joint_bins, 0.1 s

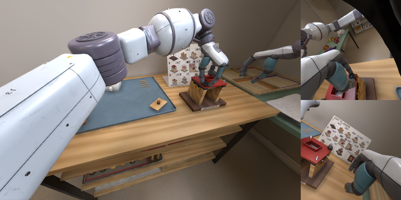R joints 138 89 -87 100 90 -61 7, 704 -590 167, 11 5 -99, 99 11 11, 45, tips 22 25 153, 29 90 155, 6 91 154. L joints 134 -10 -84 53 130 -91 -77, 676 -336 166, 0 0 -100, 81 59 0, 9, tips 22 -37 153, 24 -77 155, 9 -56 78. Torso joints 283. Camera 262 -10 404, 78 -8 -62, -11 -99 0

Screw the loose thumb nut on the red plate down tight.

128 128 128 128 128 128 128 97 128 128 128 128 128 128 128 128 128 128 128 128 128 128 128 128 0 128 126 127 128 130 127 128 128 128 128
